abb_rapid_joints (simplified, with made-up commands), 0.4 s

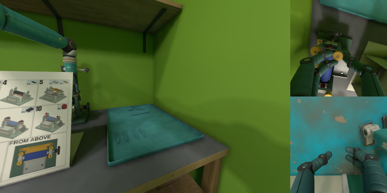R joints -1 34 -76 53 -31 -19 37, -83 -337 347, 0 0 -100, 34 94 0, 33, tips 0 -26 146, 12 24 147, -12 24 147. L joints 116 125 -114 76 -75 84 -131, 258 719 972, 0 0 -100, -19 -98 0, 16, tips 0 18 145, 12 -21 146, -12 -8 144. Torso joints 448. Base. Head 46 11. Camera 170 67 1045, 68 70 -19, 72 -70 0
T_ROB_R: MoveAbsJ [-1.1,34.1,-75.9,53.2,-30.7,-18.7,37.2], v10, fine, tool0;
T_ROB_R: g_MoveTo 32.7;
T_ROB_R: Set_thumb [0.0,-25.5,145.6];
T_ROB_R: Set_index [11.5,24.3,146.6];
T_ROB_R: Set_middle [-11.5,24.3,146.6];
T_ROB_L: MoveAbsJ [116.4,125.1,-113.7,75.6,-74.9,83.8,-130.6], v10, fine, tool0;
T_ROB_L: g_MoveTo 15.5;
T_ROB_L: Set_thumb [0.0,18.1,145.3];
T_ROB_L: Set_index [11.5,-21.0,146.3];
T_ROB_L: Set_middle [-11.5,-8.1,144.2];
Set_torso [448.3];
Set_base [0.0,0.0,0.0];
Set_head [45.9,11.0];

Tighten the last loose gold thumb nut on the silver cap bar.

T_ROB_R: MoveAbsJ [-1.1,34.1,-75.8,53.2,-30.8,-18.7,37.2], v10, fine, tool0;
T_ROB_R: g_MoveTo 33.2;
T_ROB_R: Set_thumb [0.0,-25.8,145.7];
T_ROB_R: Set_index [11.5,24.5,147.1];
T_ROB_R: Set_middle [-11.5,24.5,147.1];
T_ROB_L: MoveAbsJ [116.5,124.9,-113.6,75.5,-74.8,83.6,-130.5], v20, fine, tool0;
T_ROB_L: g_MoveTo 39.3;
T_ROB_L: Set_thumb [0.0,26.7,145.3];
T_ROB_L: Set_index [11.5,-27.8,146.4];
T_ROB_L: Set_middle [-11.5,-30.1,146.1];
Set_base [0.1,0.0,0.0];
Set_head [45.9,10.9];
